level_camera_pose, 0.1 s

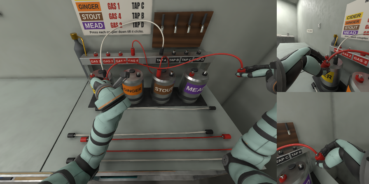R 408 238 341, -33 54 77, 86 -17 48, 17, tips 13 22 104, 18 51 106, 4 53 105. L -144 277 341, 7 56 83, 95 22 -23, 17, tips 13 -25 104, 18 -54 105, 3 -55 105. Base. Head 0 32. Camera 532, -1 71 70, 100 2 0
R602560335467554577586483548017t500500500i500500500m500500500 L464569335507556583595522477017t500500500i500500500m500500500 B500500500 E500500

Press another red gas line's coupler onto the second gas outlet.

R603554337468548582589486543002t504518495i499487496m500495498 L466565337505550586597518484002t501485495i499510497m500506498
